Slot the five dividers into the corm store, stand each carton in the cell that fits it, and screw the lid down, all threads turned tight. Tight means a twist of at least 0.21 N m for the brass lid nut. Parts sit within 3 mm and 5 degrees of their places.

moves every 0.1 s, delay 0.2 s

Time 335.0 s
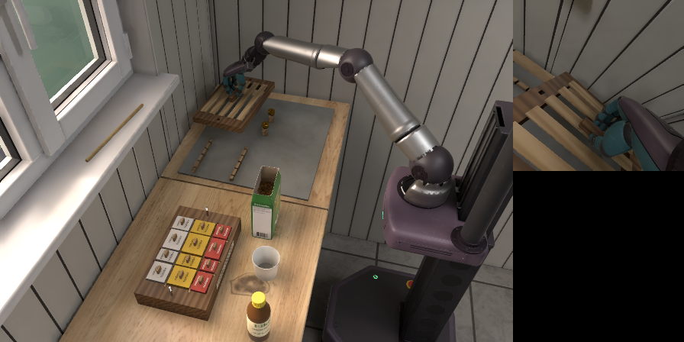C544 R479726591500600500404500529010t516534624i521560626m504559625r488557621l472556609e572662528

R485492418500497501500
R485495419500497501500
R486496419500497500500r500497499
R486496418500497500500
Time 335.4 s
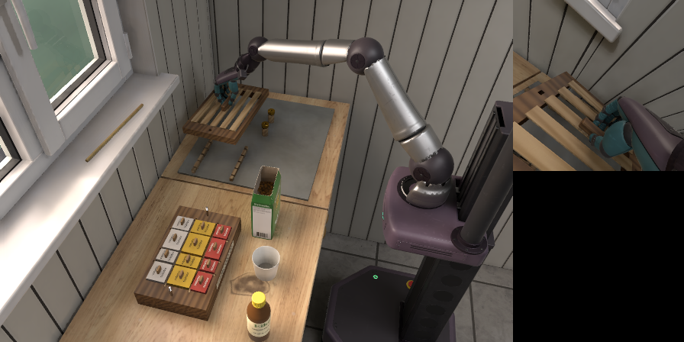C544 R473720565499600500404499527010t516534624i521560626m504559625r487557622l472556609e573648515

R486497417500497500500
R485498417500497500500
R486498418500497500500
R486499419500497501500
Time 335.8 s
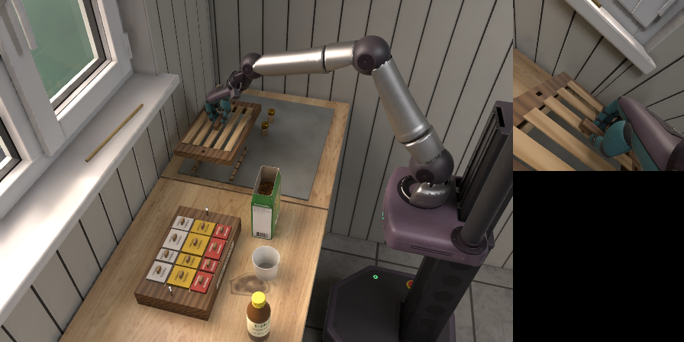C544 R468720542499600500403499524010t515534624i521559625m504559625r487558622l472556609e573640501

R487499419500497501500
R486499418500497501500
R485498418500497500500
R484497419500497500500
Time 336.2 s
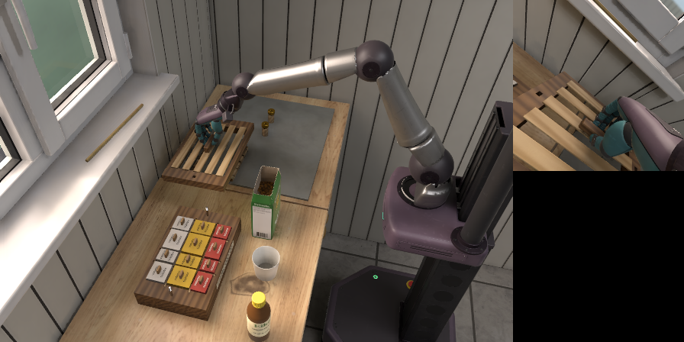C544 R462720511498600500402498520010t515534624i521559625m504559625r487558622l472556609e571637488

R485497419500497501500
R485497419500497501500
R485498419500497501500
R485498421500497501500
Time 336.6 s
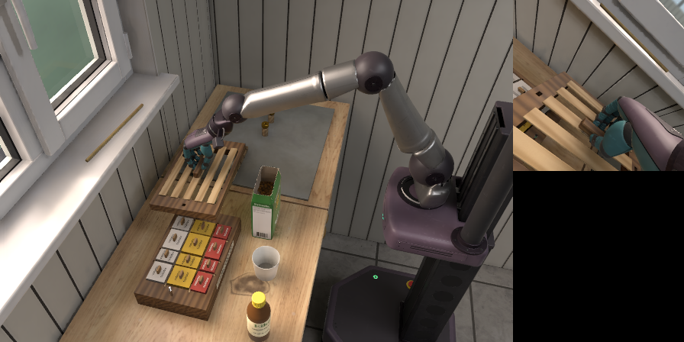C544 R456720487498600500402498517010t515534624i521559625m504559625r487558622l472556609e567637475

R485500426500497501500
R487502433499497501500
R491506450
R495509467
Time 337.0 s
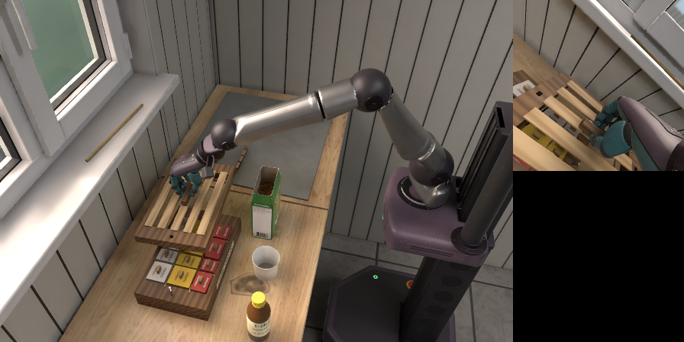C544 R451720460497600500401497514010t515534624i521559625m504559625r487558622l472556609e563641462

R499507485
hold
hold
R502498501
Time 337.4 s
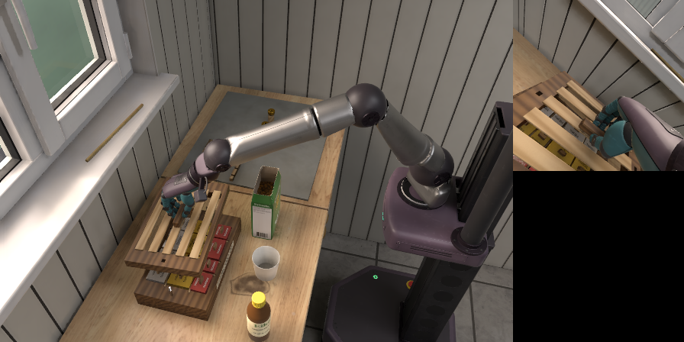C544 R447724443497600499401497512010t515534624i521559625m504559625r487558622l472556609e560645455

hold
hold
hold
hold
R502497502
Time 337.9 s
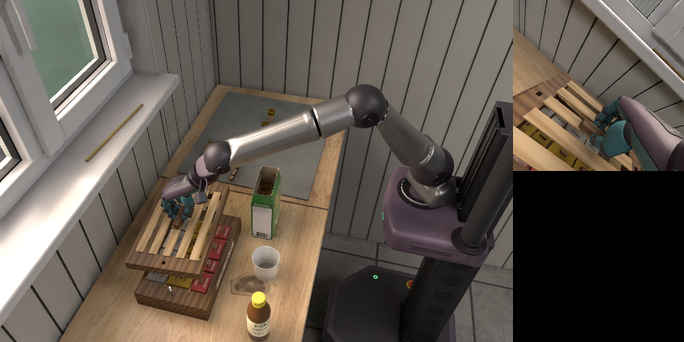C544 R447724442497600499401497512010t515534624i521559625m504559625r487558622l472556609e560645455

hold
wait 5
R504498496
R507499490501501500500
R510499483501502501500
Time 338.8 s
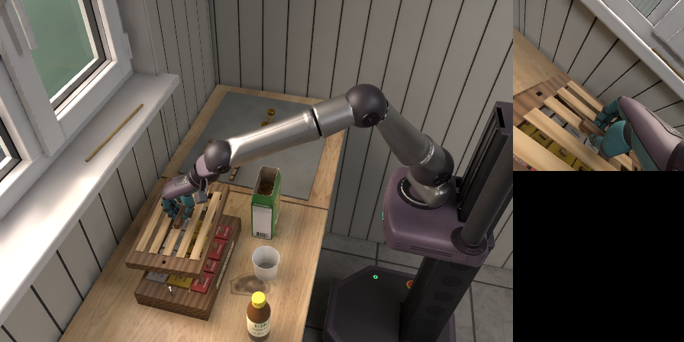C544 R447724443497600499401497512010t515534624i521559625m504559625r487558622l472556609e560645455

R512499479501503501500
R514500478501504501500
R514501478500504501500
R512502481
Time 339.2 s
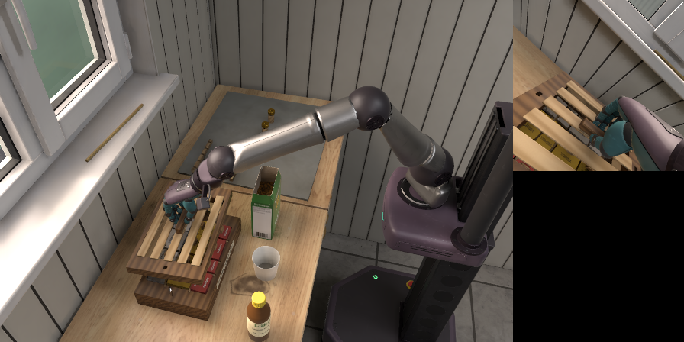C544 R449724438496600500401496513010t515534624i521559625m504559625r487558622l472556609e562645451

R509503486500502500500
R506502492
hold
hold
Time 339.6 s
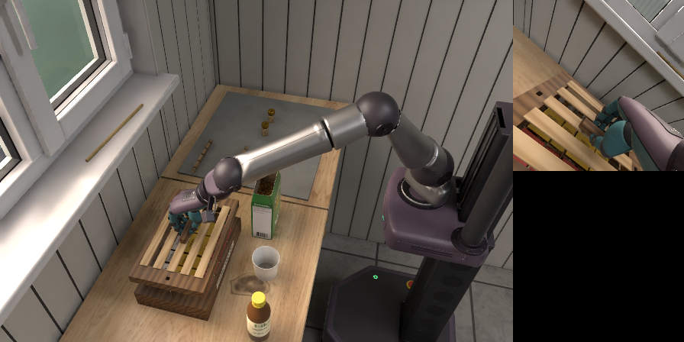C544 R453726431495600500402495517010t515534624i521559625m504559625r487558622l472556609e565644445

hold
hold
hold
hold
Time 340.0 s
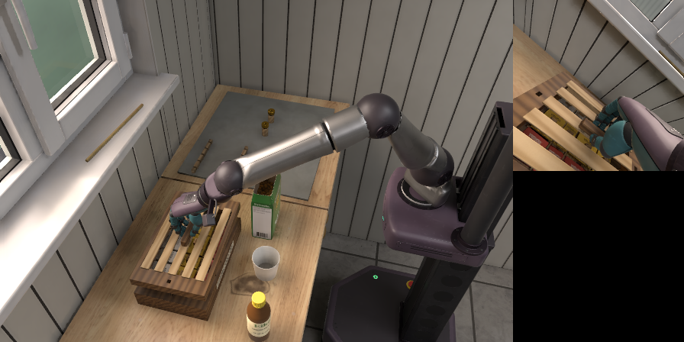C544 R453726430496600501402496518010t515534624i521559625m504559625r487558622l472556609e565645444

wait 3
R501498501
R501499502
hold
R501500502
R501500502
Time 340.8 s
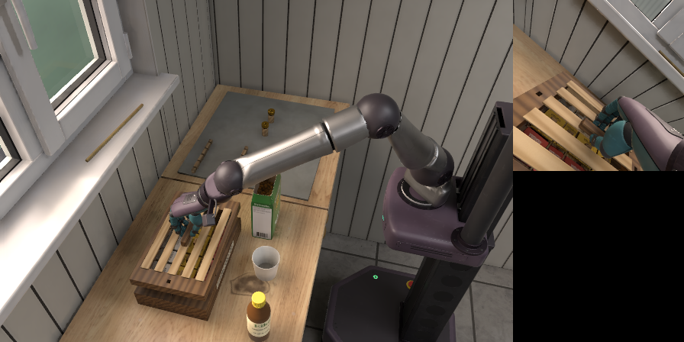C544 R453727430496600501402496518010t515534624i521559625m504559625r487558622l472556609e565645444

R502501502t499521492i499485494r501496499
R501500501
R501500499
hold
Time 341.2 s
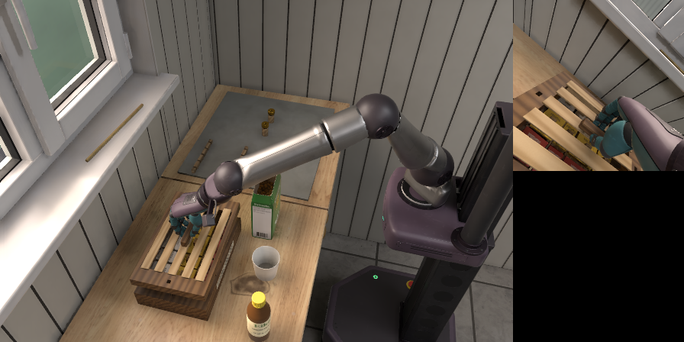C544 R453727431496600501402496518010t515534624i521559625m504559625r487558622l472556609e565645444

R501499500
hold
hold
hold
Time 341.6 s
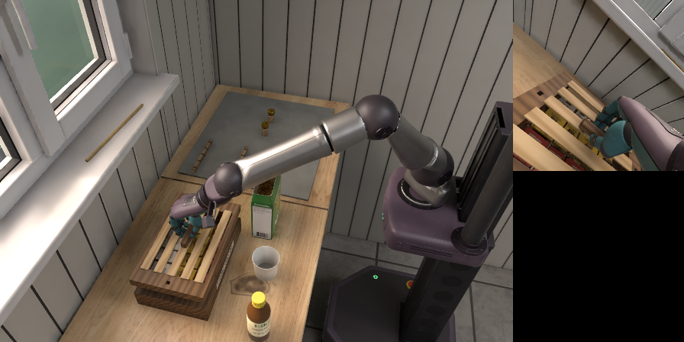C544 R453728430496600501402496518010t515533624i520559625m504559625r488557622l472556609e564645444

hold
hold
R501502500
R501508500
R501514500
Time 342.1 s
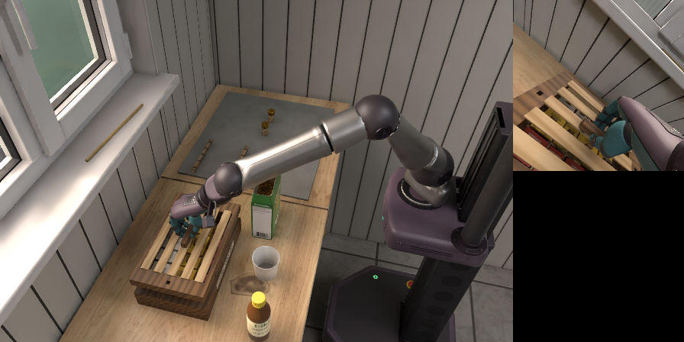C544 R453728430496600501402496518010t515533624i520559625m504559625r488557622l472556609e564645444

R502517500
R502517501500499499500
R502517500t499517495i500489496m500495498
R501510501t500506499i500496499m500498500r500499500
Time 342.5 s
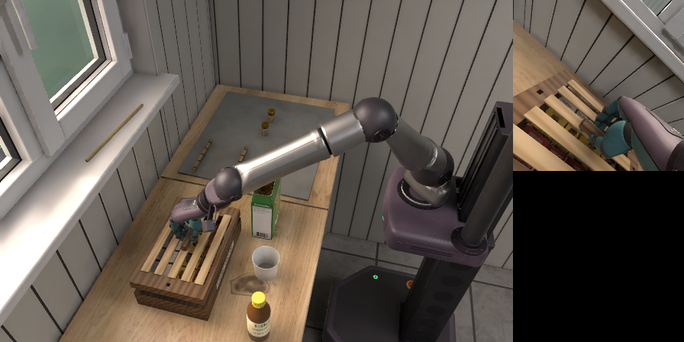C544 R453732430496600501402496518010t514533624i520559625m504559625r488557622l472556609e563647443

Rt500499500i500501500m500501500r500501500l500501500
Rt500498499i500504500m500504500r500504500l500504500
Rt500496500i500505500m500506500r500504500l500506500
Rt500484500i500516500m500517500r500514500l500522500
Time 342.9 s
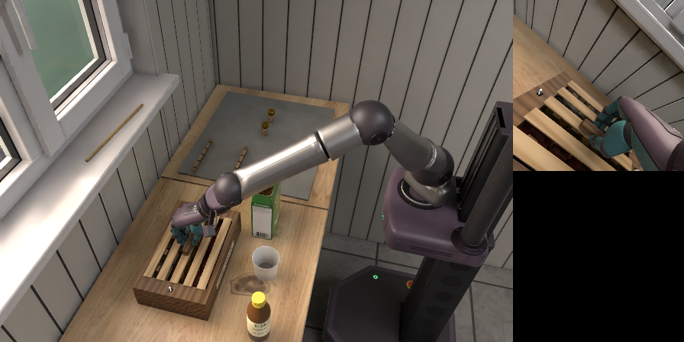C544 R453737430496600501401496517012t514532625i520560625m504559626r487557622l472556609e562648443

Rt501484500i501516500m500514500r500519500
Rt501489500i501512500m500512500r500515499
Ri501504500l501506499
hold
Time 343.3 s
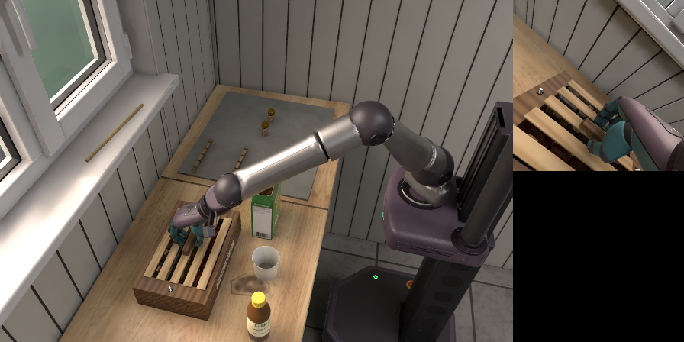C544 R453737430497600501401497517039t515519624i520574626m504573625r487570622l472575610e562648443

Rr500501500
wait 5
R501497501
R502489501
R503478503
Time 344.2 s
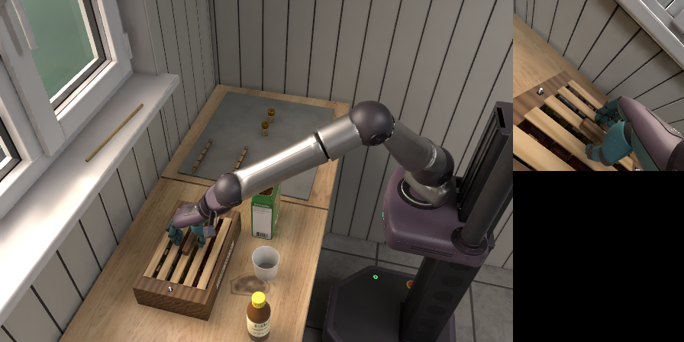C544 R453737430497600501401497517047t515516624i521578626m504578625r487578621l473581609e562648443

R507464514
R512455529t500499500i500501500m500501500r500501500l500501500
R518459550500498500500
R523471566500496500500t500498500i500502500m500502500r500502500l500502500
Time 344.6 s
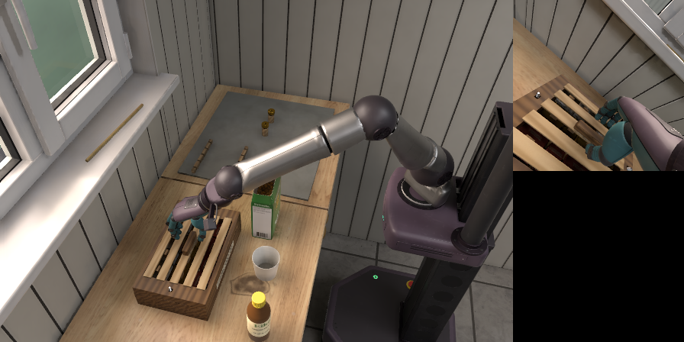C544 R454730432497600501401497517047t515516624i521578626m504578625r487578621l473581609e563646444

R527485577500495500500
R529494581500494499500t500498500i500502500m500502500r500502500l500502500
R530498583500494499500i500502500
R530499584500494499500t500497500i500503500m500502500r500502500l500502500
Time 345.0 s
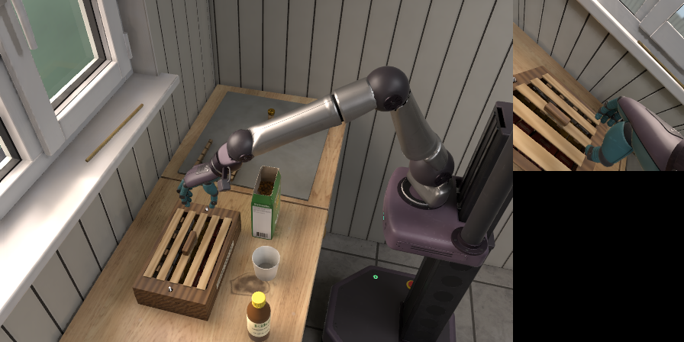C544 R460721450496600501401496513050t515514624i521579626m504580625r487580621l473582609e571636457

R530498584500494499500t500498500i500502500
R530498583500494500500t500497500i500502500m500503500r500503500l500502500
R530498583500493500500m500502500
R530499584500494500500t500498500i500502500m500503500r500503500l500502500
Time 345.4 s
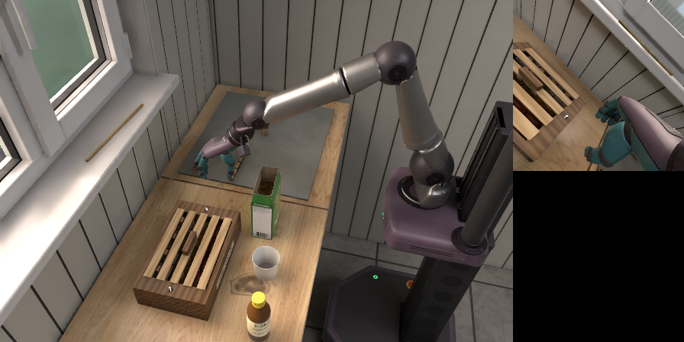C544 R471720481497600500400497506055t515512624i521582626m504582625r487582621l472585609e579630475

R531500584500494499500
R532501583500494499500t500498500i500503500m500502500r500502500l500502500
R531500583500494499500i500502500
R530498583500494500500t500497500i500502500m500502500r500502500l500502500
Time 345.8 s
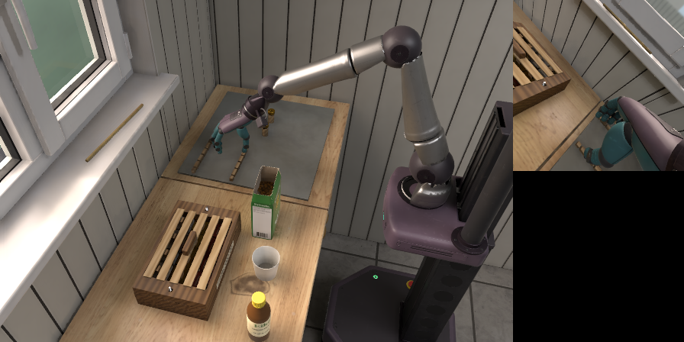C544 R481720509498600500400498499059t515510624i521584626m504585625r487585621l472587609e586629492

R529498582500494500500t500498500e513512539
R529499580500493500500t500497500i500502500m500502500r500502500l501499501
R530500580500493499500l501500500
R532501581500494499500t500498500i500503500m500502500r500502500l500502499
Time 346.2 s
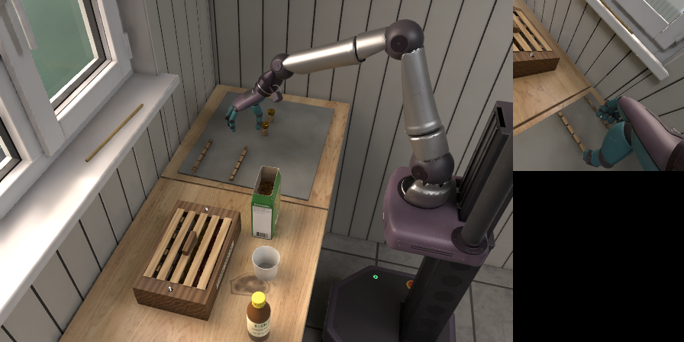C544 R491720536498600500400498491064t515507624i521586626m504587625r487587621l472589609e592632507

R534500582500494499500i500502500m500502500
R534500582500494499500t500498500i500502500m500503500r500503500l500503499
R532500582500494500500l501500500
R530505579500494500500t500498500i500502500
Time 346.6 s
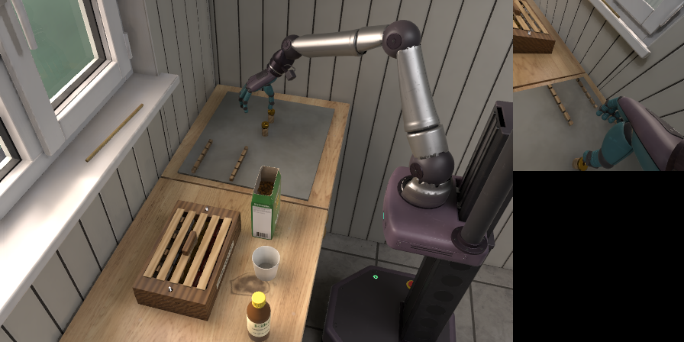C544 R502720563499600500401499484068t515505624i521589626m504589625r487589621l472591608e596639520

R525520566500495500500l500501500
R519535549l499501500
R511540528500498499500l499501500
R505534513l500501500
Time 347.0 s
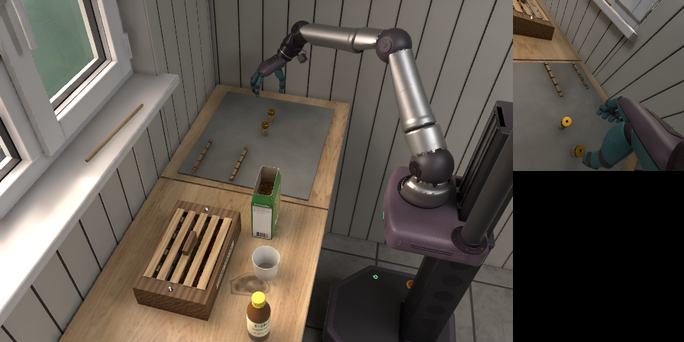C544 R511722586499600500403499478072t515503624i521591626m504590625r487591621l473591608e596651534

R501520503
hold
hold
hold
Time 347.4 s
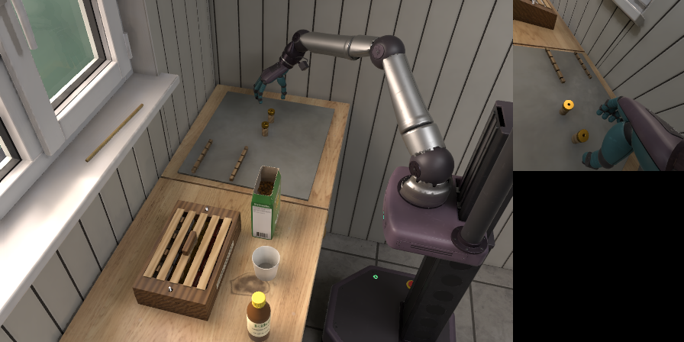C544 R513735594500600499403500476072t515503624i521591626m504590625r487591621l473592608e595659540

R501500499
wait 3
R500499498
R500499497
hold
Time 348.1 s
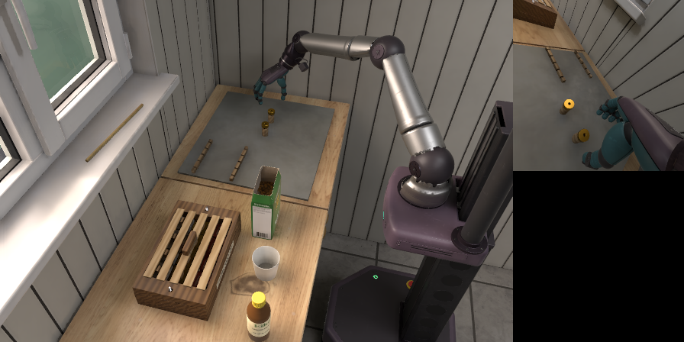C544 R514735594500600500403500476072t515503624i521591626m504590625r487591621l473592608e595660540

R500499497
hold
hold
hold
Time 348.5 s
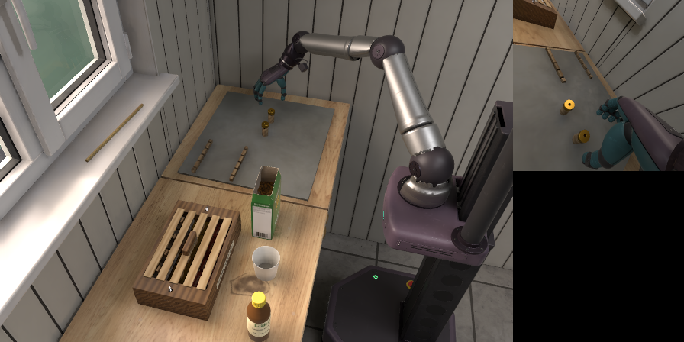C544 R513735593500600500403500476072t515503624i521591626m504590625r487591621l473592608e595659540

hold
Rt500498500i500502500m500501500
Rt500494500i501507500m501505500r500485498l500495502
Rt500489500i502512500m501510501r501460483l503470500
Rt500487499i502512499m502513500r502451458l507449480
Rm502511499r503467451l506454456
Ri501503499r502488466l503479453
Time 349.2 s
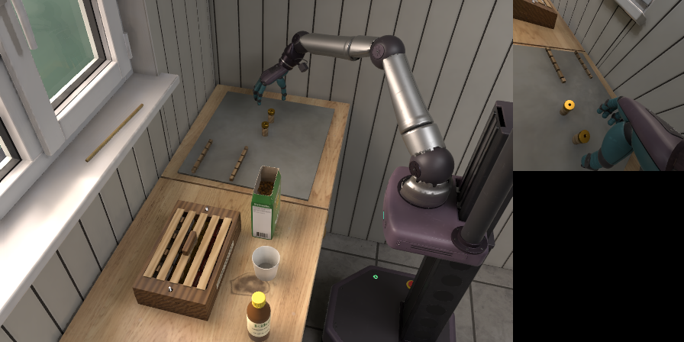C544 R513735593500600500403500476085t515497625i522598626m505595626r487573618l473583611e595659540

hold
Rl500502492
Rr500500496l500501497
hold
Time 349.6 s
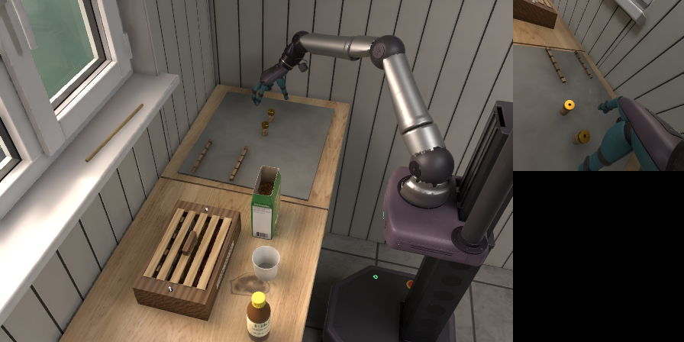C544 R513735593500600500403500476096t515488623i524604625m507606625r490540570l479538563e595659540

Rr500500498l500500498
Rr500500499
hold
hold
hold
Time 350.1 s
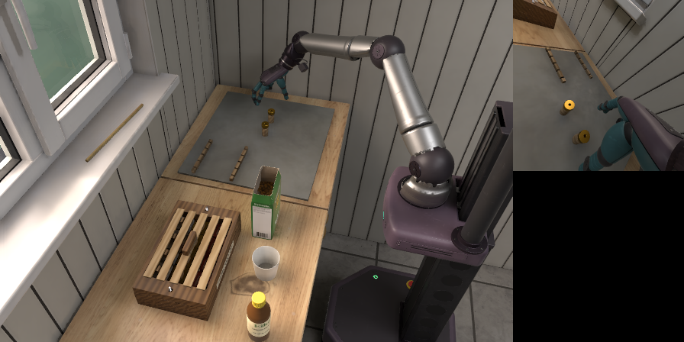C544 R513735593500600500403500476096t515488623i524604625m507606625r490540566l479539560e595659540

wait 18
R501503499t500508501i500496500m500494500
R500507499t500514501i500490500m500488500
R501510499t500515501i500490500m500487501
R501511499t500513500m500487501
R501511499t500513500i500492499m500487500
R501512499t500511500i500489500m500488500
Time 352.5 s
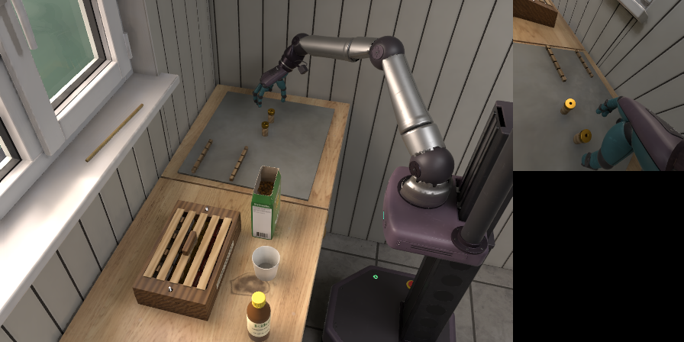C544 R513737594500600499403500476079t515501624i523593626m507596625r490540566l479539560e595660541

R501514499t500507500i500488500m500488500
R502517499t500504500i500490500m500495500
R502518499t500503500i500495500m500496500
R501516498t500503500i500497500
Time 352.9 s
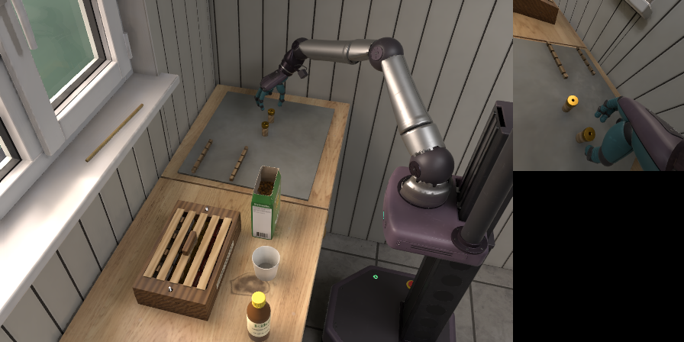C544 R513742594500600500403500476051t515514624i523581626m506579626r490540566l479539560e595662542

R501510498m500497500r500500499
R501505498m500499500
Rt500504500i500497500m500497500l500500499
Rt500504500i500495500m500495500l501500500
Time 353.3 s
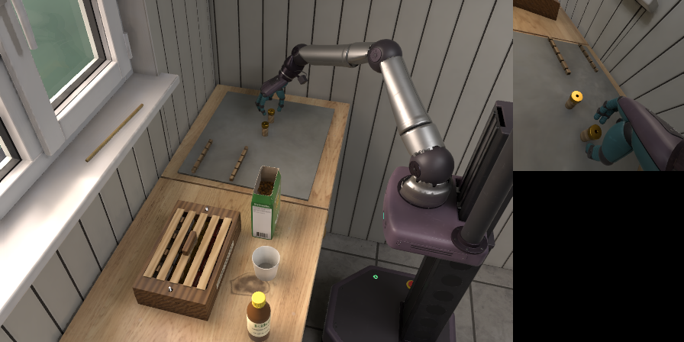C544 R513748593500600499403500476044t515517624i523577625m506576625r490540566l479539560e595664543

Rt500504500i500495500m500495500
R500499499t500504500i500495500m500495500r500500501
Rt500504500i500495500m500495500
Rt500504500i500495500m500495500
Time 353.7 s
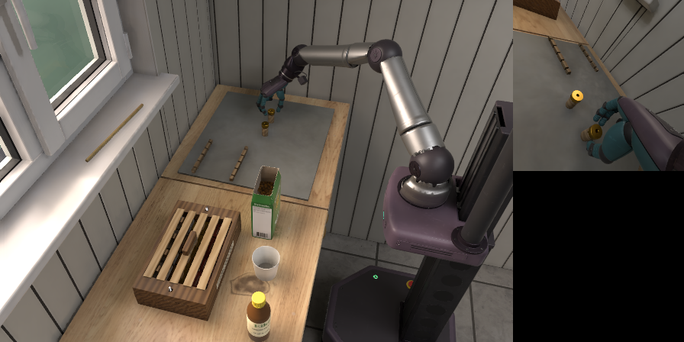C544 R514748593500600500403500476035t515521624i523572625m506571625r490540566l479539559e595664543

Rt500504500i500495500m500495500
Rt500504500i500495500m500495500
Rt500505500i500495500m500495500
Rt500505500i500495500m500499500
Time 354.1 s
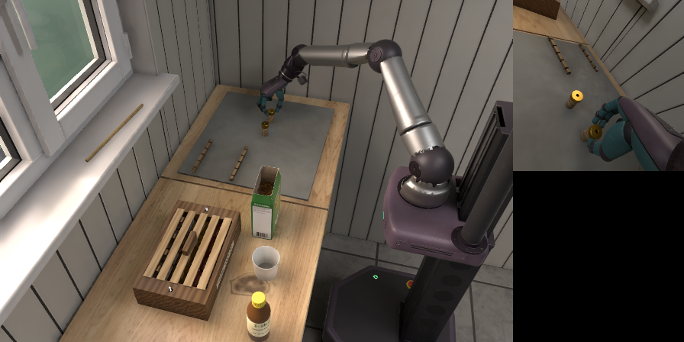C544 R513748593500600500403500476026t515525624i523567626m506566625r490540566l479539560e595664543

Rt499500500i500494500
Rt500505498i500498499m500496498r500500499
Rt500510497i499496498m500493497r500500497l500500498
R501499499t501511497i499497498l500500497
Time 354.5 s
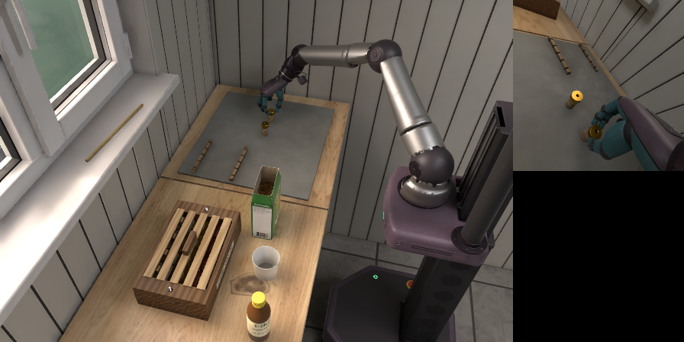C544 R513748593500600500403500476022t515526625i524562626m506564626r490540566l479539560e595664543

R501497499r500500497
R501494499r500500497l501500497
R500491500i499496499r500500497
R500487500t501510498m499494498r500500497l501500498
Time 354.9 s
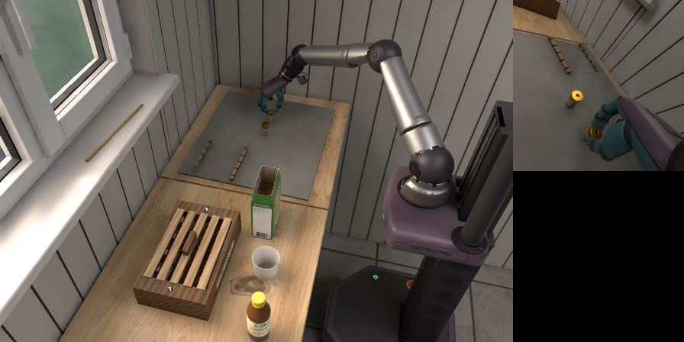C544 R513748593500600500403500476020t515528624i524562625m507563625r490540563l479539557e595664543

R500482499r500500497l500500498
R500477499
R500478498t500512497i500495498r500501497l500500498
R500481499t500513497i500494498m500493498l500501498
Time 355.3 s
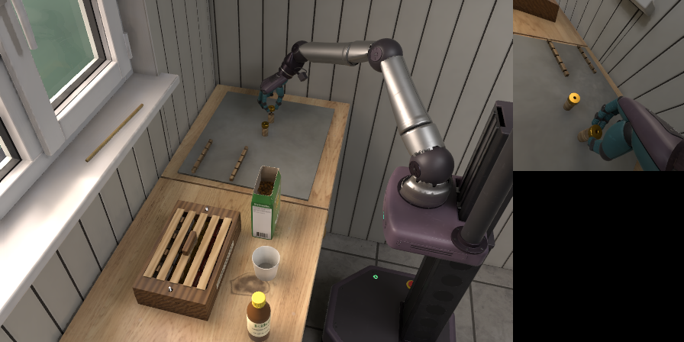C544 R513744594500600500403500476020t516528624i523562625m506563625r491539560l479539554e595663542

Rt500514496
Rr499501499
Rl500501499
hold
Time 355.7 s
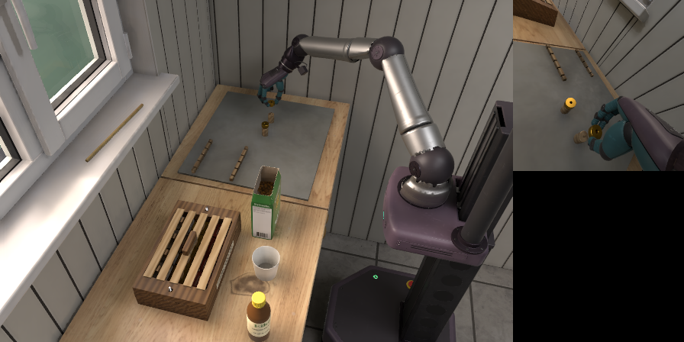C544 R513738594500600500403500476019t516528624i524562625m506563626r491540557l479540552e595661541

Rt501513497m500492497r500502499l500501499
hold
R500494496
R498488491
R494476481
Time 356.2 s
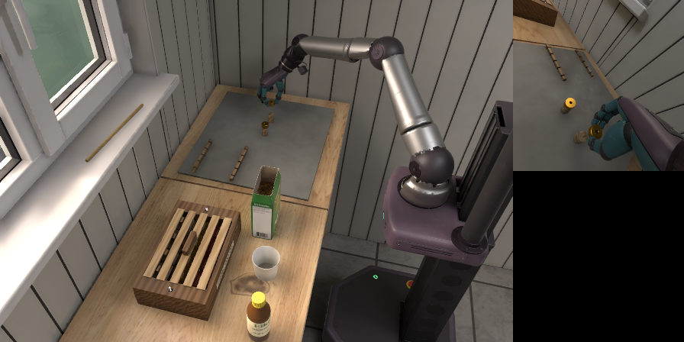C544 R513738594500600500403500476019t516528624i524562625m507563626r490542556l478541551e595661541

R489465469501499500500
R484459455500495500500
R479460442500490500500
R476469432500484500500
